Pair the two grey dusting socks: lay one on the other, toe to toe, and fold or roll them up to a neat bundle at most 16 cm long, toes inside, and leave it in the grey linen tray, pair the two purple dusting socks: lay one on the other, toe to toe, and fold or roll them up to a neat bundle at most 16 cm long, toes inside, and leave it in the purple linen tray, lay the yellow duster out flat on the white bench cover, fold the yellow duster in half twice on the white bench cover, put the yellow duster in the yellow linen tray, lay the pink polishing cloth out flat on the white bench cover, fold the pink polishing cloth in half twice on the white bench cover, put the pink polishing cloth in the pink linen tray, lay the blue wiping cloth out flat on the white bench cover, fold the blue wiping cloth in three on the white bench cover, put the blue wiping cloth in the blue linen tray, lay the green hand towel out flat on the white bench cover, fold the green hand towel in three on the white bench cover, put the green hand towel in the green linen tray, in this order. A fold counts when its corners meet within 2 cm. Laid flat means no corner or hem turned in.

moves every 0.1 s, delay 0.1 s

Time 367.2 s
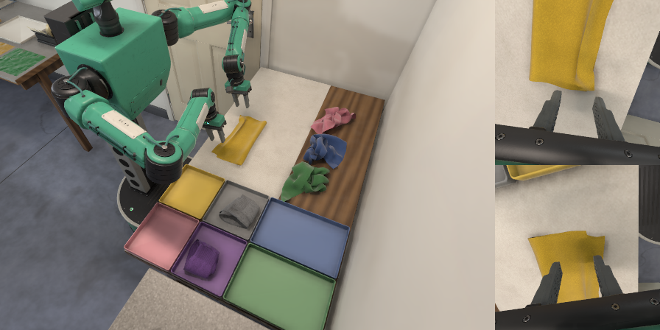C551 R472733470519598492411521542044e443663385 L498734526519598491411520542044e493662621

hold
R498505501501500501497 L497505500501500502500
R496512502501500503494 L496511500502500505500
R494519504502500505500 L496517500504500508500
R492523505503500506497e500514502 L496520499505500509500
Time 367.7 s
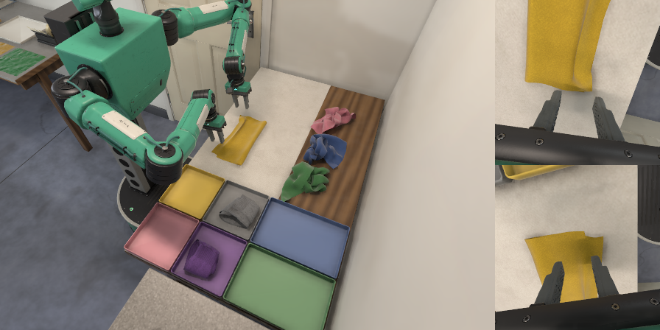C551 R471736470517598493411519542038e443665385 L497736526515599493411517542044e494663620

R491525505503500507500 L495523499505500510500e510506486
R491526505503500507500 L495524500505500511503
R493525505503500506500 L496523501504500510500
R494524504503500505500 L496522501504500508497
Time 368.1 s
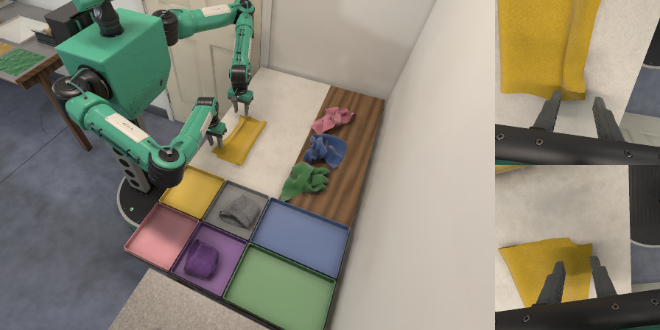C551 R468747473506600497410507542035e443673387 L496747526498600501410498543047e498666614

R496519502 L498517501
R496515501 L498513500
L499507500
R498502500
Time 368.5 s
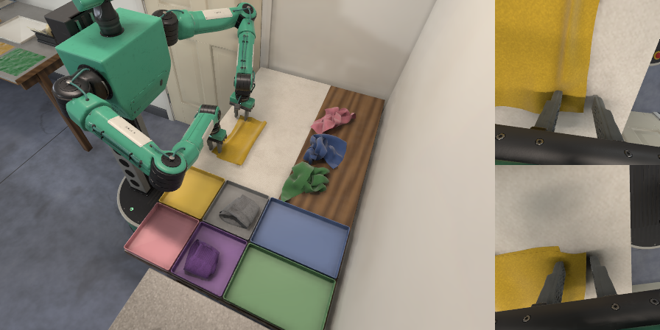C551 R467755474503600499410503542035e442677388 L495754526493600503410493543042e499669612

hold
hold
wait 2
R500502499500500500495 L500500499500500502494
R501502499500500500490 L501500499501500503488
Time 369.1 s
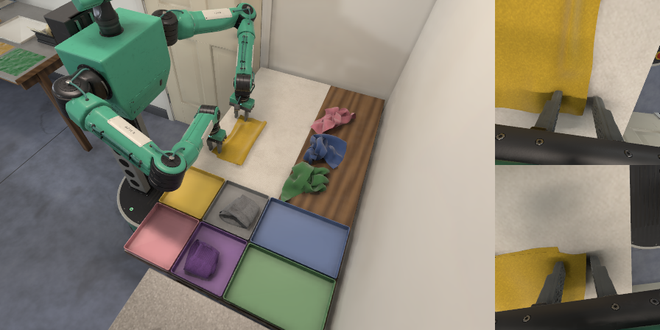C551 R467755474504600499410504542031e442677388 L495754526493600503410493543039e499669612

R502502498 L502500498
R502502498501500500493 L502500498501500502493
R502502497 L502500498502500503500
R502502497500500499495 L502500498502500504495
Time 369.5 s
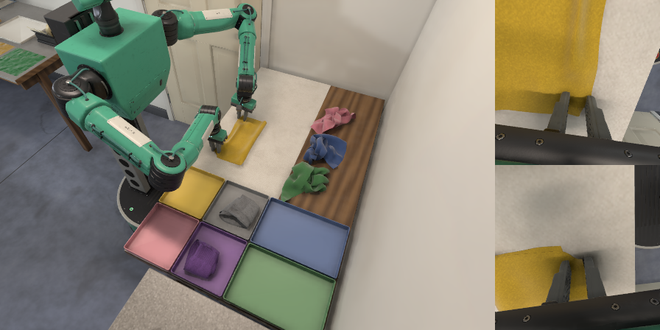C551 R468755473504600499410504542019e442677387 L496754525490599504410489542022e500669611

R503502497 L503501498502500504500
R502502497499500499496 L504501498502500505494
R503502497 L504501498502500504500
R503502497499501499497 L503501498501500502496
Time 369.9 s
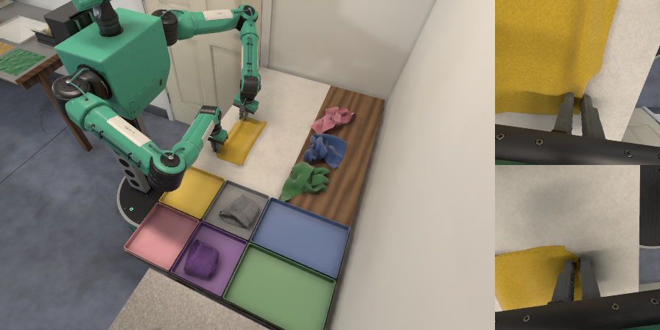C551 R469755473505600498409505542010e442677387 L498754525483598507411482542012e501669609

R504502497 L503502498
R502503497499500499500 L503502498500500500500
R502503498500500499495 L502502498500500500495
L502502498500500500495
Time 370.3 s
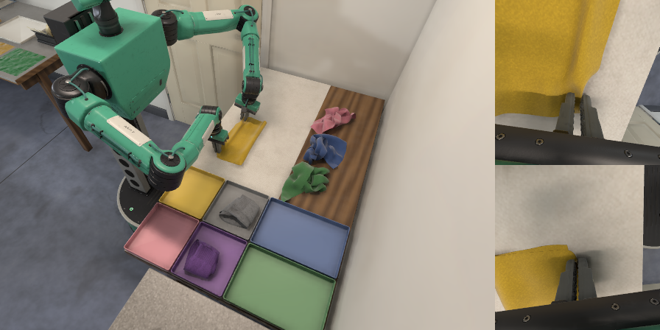C551 R470755472506600497410507542002e442677387 L499754524482598508411480542003e502669607

hold
hold
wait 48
R504497496 L503497498499500498500
R507492494500500500500 L506493496499500497500
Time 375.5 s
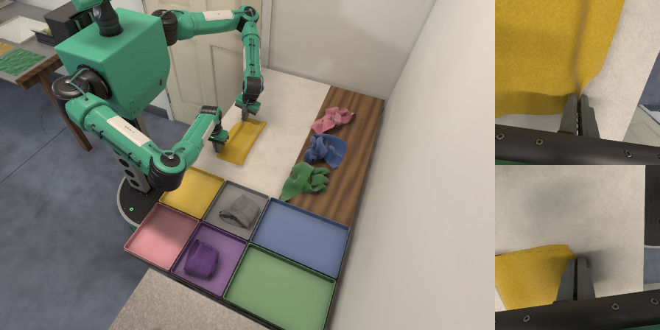C551 R471754472506600498410507543002e442676387 L499753524482598508412480542003e502669607

R511486492500500501500 L510488495498499497500
R512482491 L512484495498499496500
R516480491501500501500 L515481495498500496500
R518481490 L516480493498500496500e503489497
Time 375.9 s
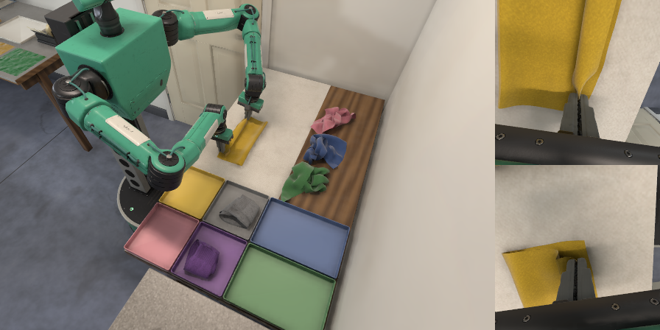C551 R475749469505600498410506543002e442673386 L504749522486599506410485542002e502668607

R520481488501500502500 L519480492498500495500
R521482487 L521481492498500495500
R520482487501500502500 L521481492498500495500
R520481487 L519481492498500496500
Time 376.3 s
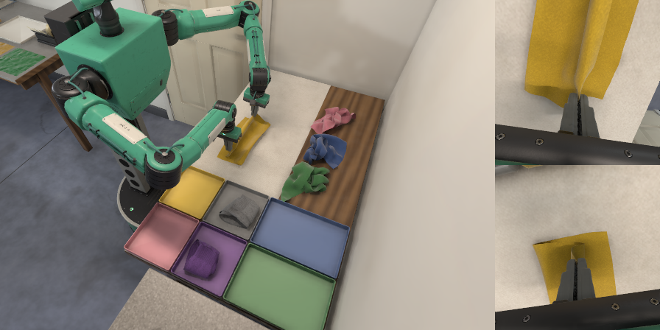C551 R484741464503600499410503543002e441668384 L513741519493600503410492542002e503664607

R518483488500500501500 L517483492498500496500
R516485489500500501500 L516485493499500496500
R513488490 L513488494499500497500
R510492492 L510490495499500497500
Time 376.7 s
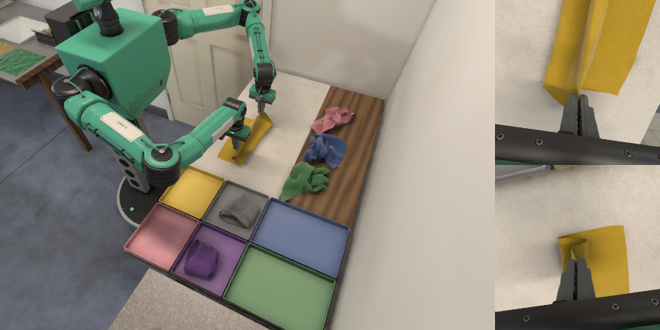C551 R493734460501600500410500543002e441664383 L520734516498600500410498543002e504661605

R505495495500500500500 L505494498
L501498500
hold
hold
R502497497 L502498499
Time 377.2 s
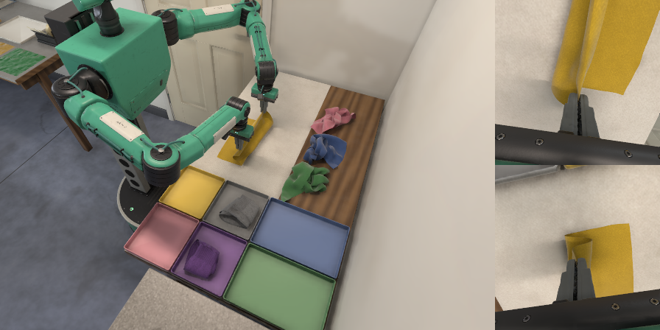C551 R495733459501600501410500543002e441663383 L522732515500600500410500543002e504660605

R507493494 L505495498
R512490493 L508493496
R514488492 L510492496
R515487491 L511491495
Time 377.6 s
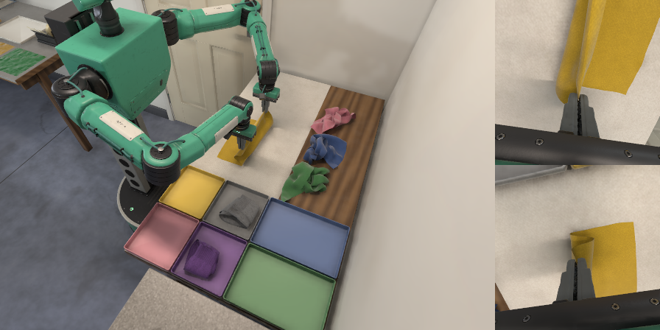C551 R498731457501600501410500543002e442662383 L524731514500600500410500543002e505660604

R515486491 L511490495
R513488492 L510491496e504494493
R510490493e503494503 L508493497
hold
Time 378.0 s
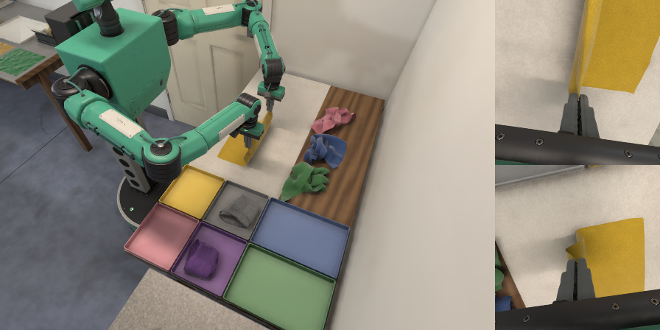C551 R505725454501600501410500543002e443660384 L529727512500600500410500543002e506658601

R501497498
hold
L499500501
hold
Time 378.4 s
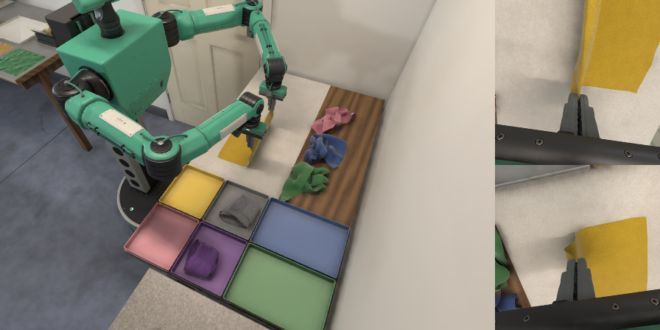C551 R506724453501600501410500543002e443658385 L531726511500600499410500543002e507658600

hold
hold
R495503500499500499500 L496503503500500499500
R492506502498500498500 L493505504499500498500
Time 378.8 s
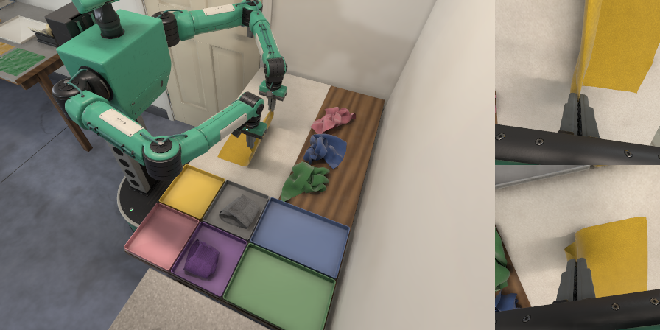C551 R506724453501600501410500543002e443658385 L531727511500600499410500543002e507658600

R489509504498500496500 L489508505499500496500
R487511505497500495500 L488510505498500495500
R484514505497500494500 L486512506498500494500
R482516506497500494500 L486513507497500493500
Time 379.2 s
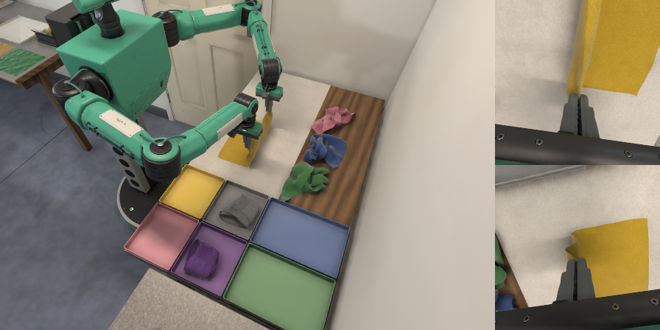C551 R503728455507600498410507543002e442659384 L527730513505600497410506543002e504660605

R480517507497500493500 L484515508497500493500
R479519508496500492500 L483517509497500492500
R479520509495500492500 L482517509497500491500
R479520509495500492500 L482518510496500491500
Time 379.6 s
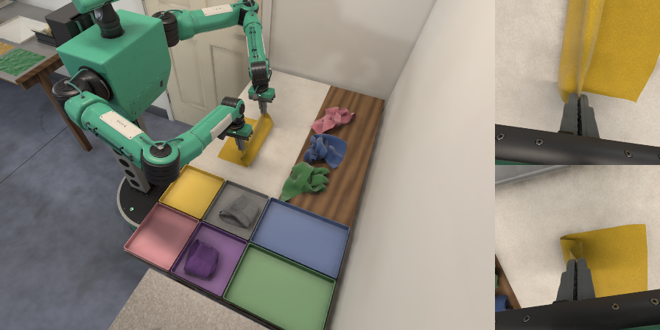C551 R496734458516599494411517542002e441661383 L522736515515599493411516542002e502662609

R479518509496500492500 L482517510496500492500
R479518508497500492500 L481517509496500492500
R479517507496500492500 L481516508497500492500
R481516507496500492500 L482514508497500493500
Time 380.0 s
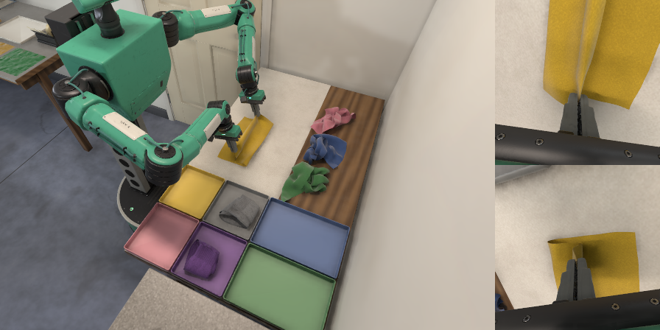C551 R488742462527596488413529541002e442665384 L515743519526596487414529541002e497666616

R482515507497500493500 L484512507497499494500
R485512506497500495500 L486509506497499495500
R488509504498500496500 L488507505498500496500e496503504
R490507503498500497500 L491506505499500496500
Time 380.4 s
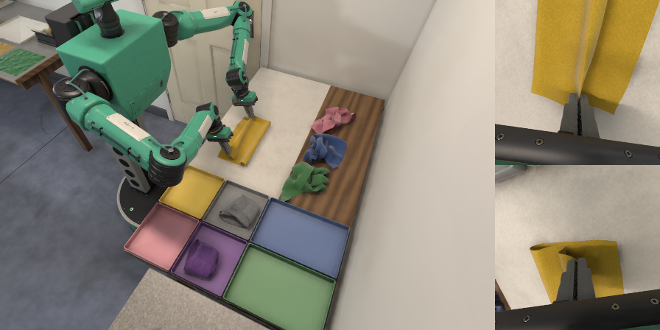C551 R482748465536592484417539539002e444670387 L509748521535592483416539539002e494670619

R493504501499500498500 L494503503
hold
hold
L499500501
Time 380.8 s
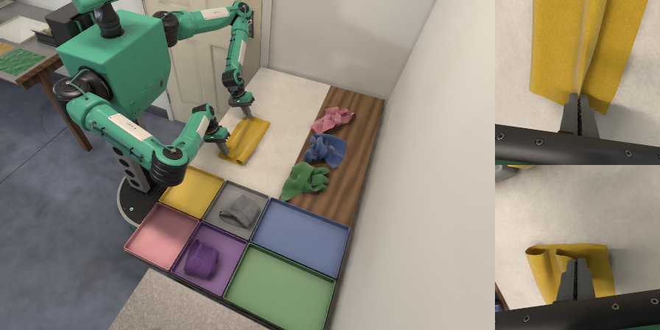C551 R480750466538591483418542539002e444672388 L507749522538591482418542539002e493670620

R498499500500500500514 L498500501500500500510
R497499500500500500511 L497500502
R495498500500500499521 L495499503500500500523
R494498501 L494498502
R494498501500500500517 L494498502501500500512
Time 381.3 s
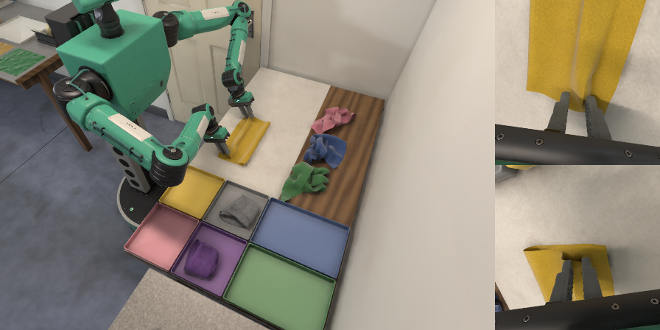C551 R479750466538591483418542539021e444672388 L506750523538591482418542538025e493670621

R495498501 L495498502
R496498502500500500512 L496498501500500500513
R496498502 L496498501
R495498502 L495497501
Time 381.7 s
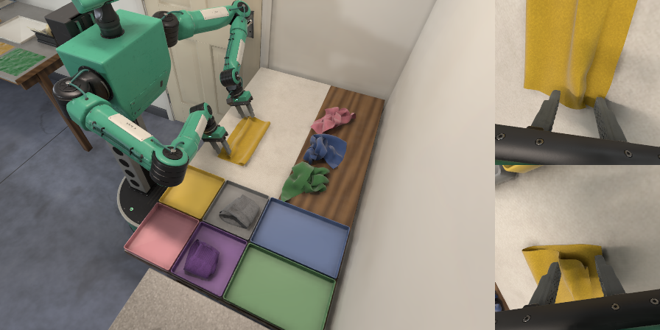C551 R478749466538591483418542539050e444672388 L505749524538591482418542539050e492670621

R493495502501500503500 L493495502501500503500
R491491503503500506500 L491491503503500506497
R491487505504500507500 L490488504504500507507
R492485506504500509496e500490498 L490485503505500509500
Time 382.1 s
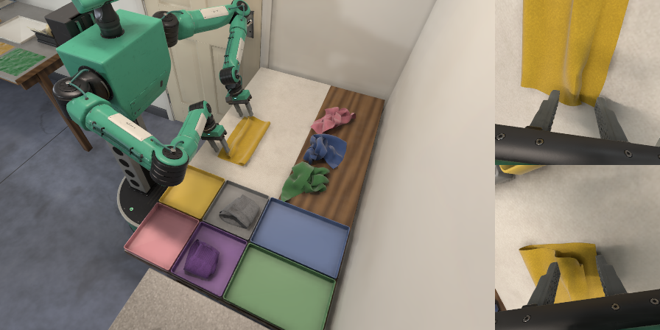C551 R475747468535592484416538539050e444671388 L502747525534593483416538539047e492669622

R494483506505500510500e500489498 L493483502505500510500
R497483506505500510496 L495482501505500510500
R499484505505500510500 L497482500505500510500
R501483504505500510500 L498481498505500510497
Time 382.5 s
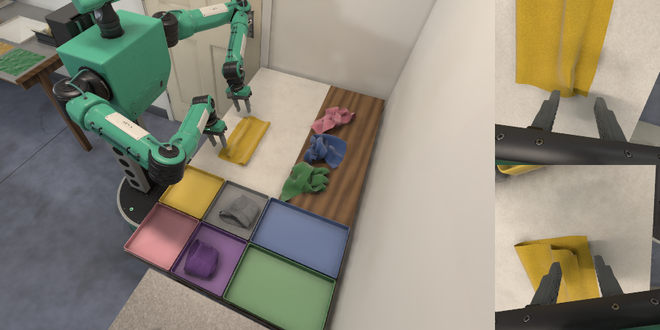C551 R473740471520598491412522541045e444666386 L499740526519598491412522542047e493664621

R502486503504500509500 L499485498504500509507e507490492
R502488503503500507500 L499487498503500507500
R501493502502500504500 L499492499502500504500
hold
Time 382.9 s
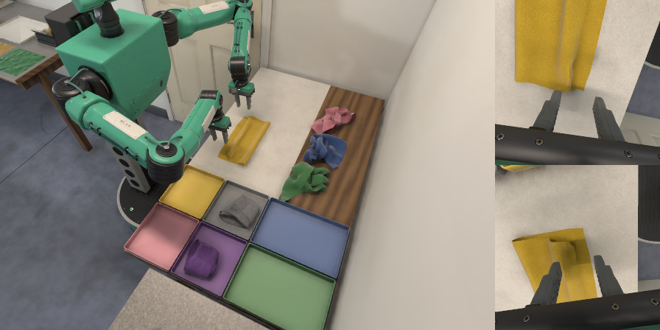C551 R474735472509600496410509542045e444664386 L499734526508600496410509543044e495661619

hold
hold
hold
hold
R502503498500500501497 L499503500500500500495
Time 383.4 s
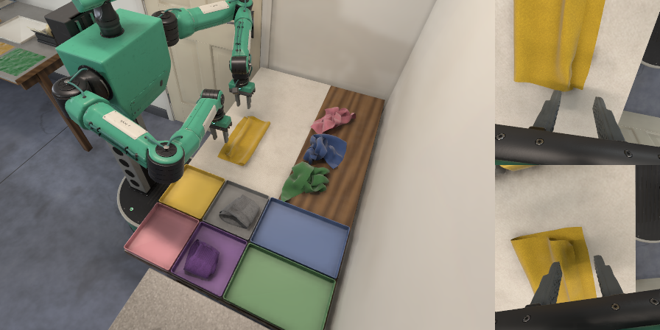C551 R475735472508600497410509542045e444664386 L499734526507600496410508543044e495661619

R505508496501500501495 L499508500501500500491
R508512495501500502500 L500513500501500501500
R510515494502500503500 L501516499501500502496
R512517494502500504500 L501517500
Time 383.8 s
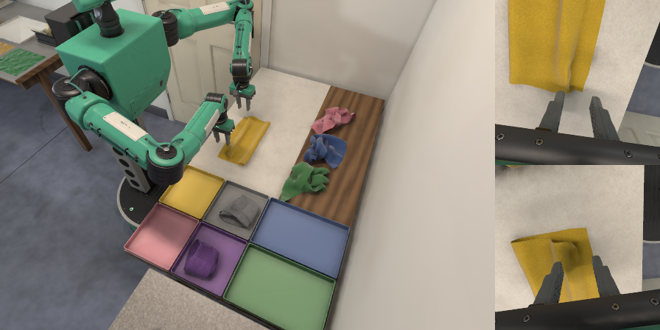C551 R477739471505600498410506542040e443666386 L499738526506600497410507543031e496662618

R513518494502500504500 L501518501501500501500
R513518494502500503500 L501518501501500502500
R512516493501500503503 L501517500
R510513494501500502500 L500514500500500501500
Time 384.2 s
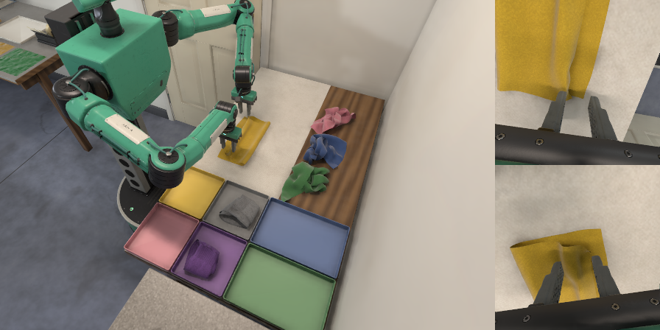C551 R483746468500600501409499542040e443671386 L501746526503600498410504543031e497665616

R508509496501500501495 L500510500500500501500
R504504497501500501500 L499505500
hold
hold
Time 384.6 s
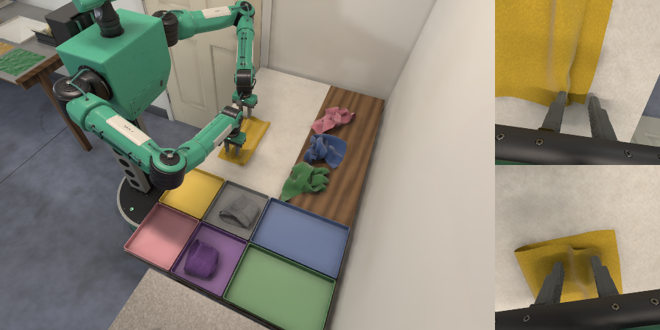C551 R486750467497600502409496542038e443674387 L501750526502600499410502543031e497667616

hold
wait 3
R499502500 L496500502
R499505500 L493502503
R499507500 L492505504
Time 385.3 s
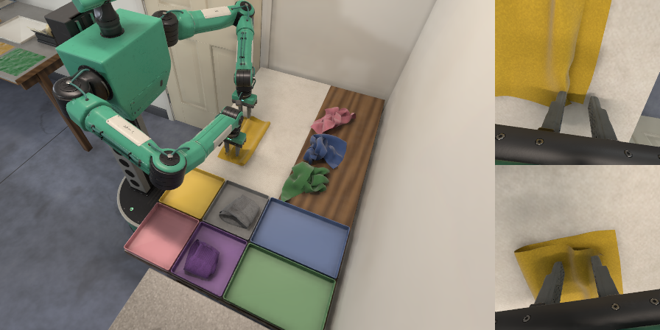C551 R486751467497600502409496542038e443674387 L500751527502600499410502543031e496668616

R499507500 L495507503
R499507500 L499506500
R499506500500500500494 L502503498
R498503500 L504500497e505497494
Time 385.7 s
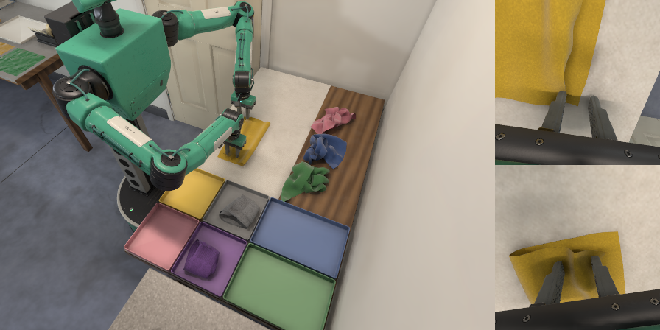C551 R486754467497600502409496542038e443676388 L499753527502600499410503543031e496669616

R496500501501500501490 L504500497e505497494
R495500501 L505500497e503500495
R495500502501500501492 L504500497
R495500502 L503501498
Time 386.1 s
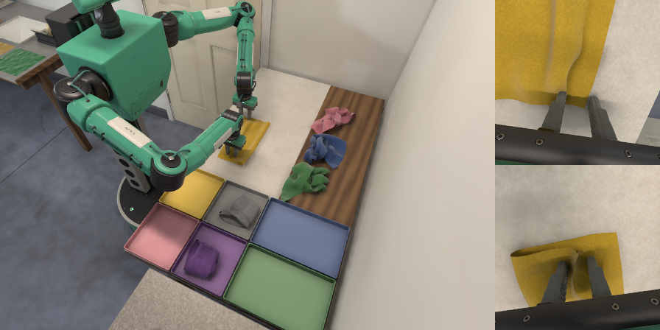C551 R485754467496600503409495542019e442677388 L501754526502600499410502543031e497668615

R495500501500500501494 L501501498
R495500501 L501501499
R495500501500500500496 L500501499
R495500501 L500500499
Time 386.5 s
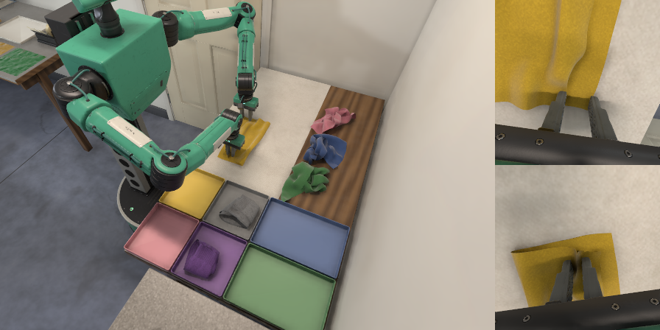C551 R484754468495600503410494542008e443677388 L502754526502600498410502543031e498668614

R495499500500500500497
R496499501
R497499501501501500505
hold
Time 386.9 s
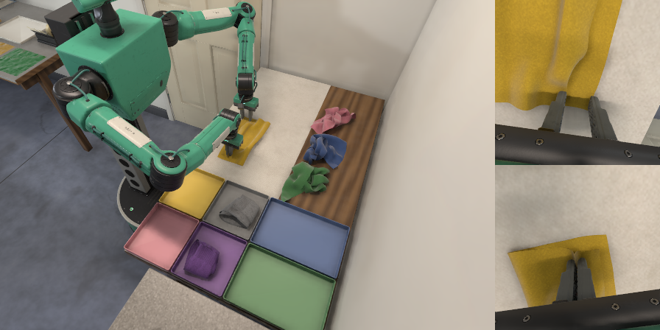C551 R483754469495600503410494543002e442677387 L502754526502600498410502543031e498668614

R498499500500500500500
R499499500500500500497
R499499500500500500500
hold
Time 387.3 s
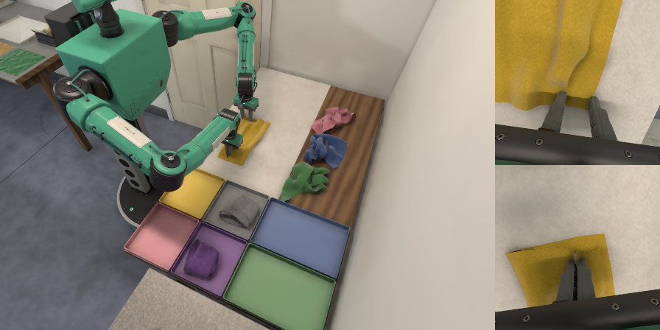C551 R482754469495600503410494543002e442677387 L502754526502600498410502543031e498668614

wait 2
R500497499 L498500500500500500495
R501495498 L497500501500500499490
R502493498499500499500 L497500501
R503492498499500498500 L496500502500500500497
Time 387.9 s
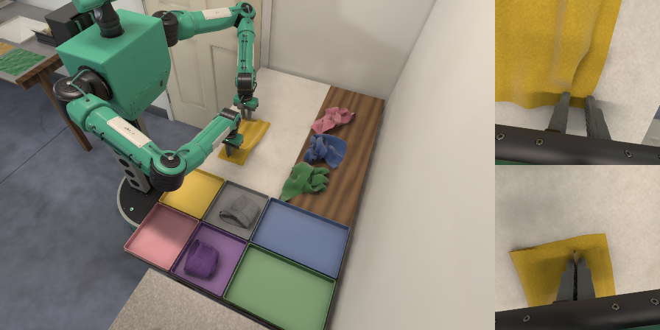C551 R483753468495600503410494543002e442677387 L502754526503600498410503543021e498668614

R503490498499500497500 L496500502500500500500
R503489497 L496500502500500500496
R503490497499500498500 L496500501
R503491497499500498500 L496500501
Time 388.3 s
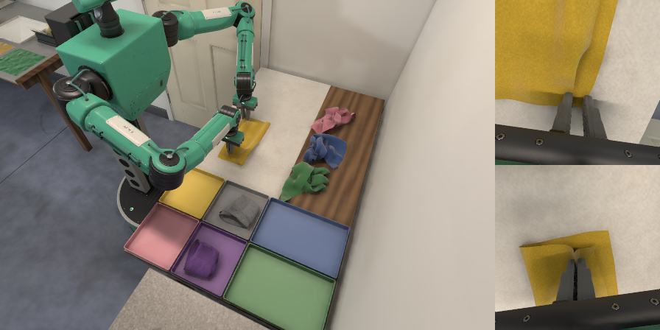C551 R485749467498600501410498543002e442674387 L501754526503600498410504543015e497668615

R502492498
R502493498
R500496498500500499500
hold
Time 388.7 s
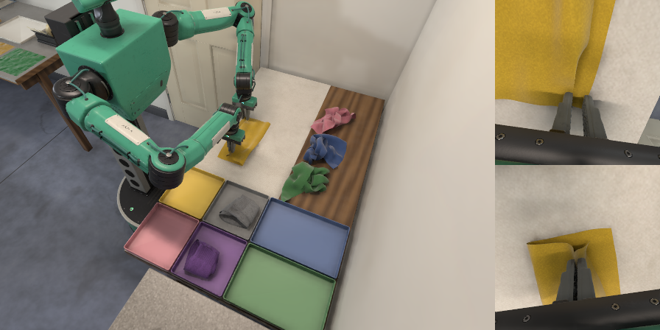C551 R486746467500600501410500543002e442672386 L501754527503600498410504543015e497668615

hold
hold
R499501500501500503500 L498500500500500499496
R498503500503500507500 L497500501500500499493
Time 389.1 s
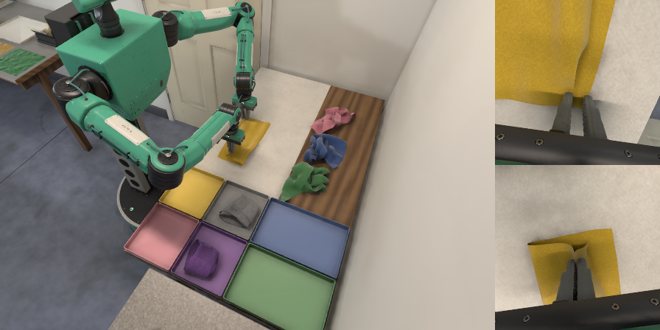C551 R486747466500600501410500543002e442672386 L501754527503600498410504543015e497668615

R498505500505500510500 L496500501
R498505499505500510500 L496500501
R499505499504500508500 L496501501
R500506499 L496501501
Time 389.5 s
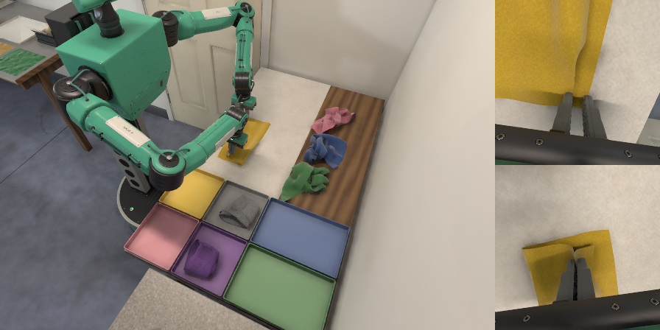C551 R486749466485599507411484542002e442676387 L500754527504600498410505543006e496669616

R501507498499500499500 L496501501500500500497
R502508498498500495500
R503507498497500492500 L498501500500500500507
R502506498496500491500
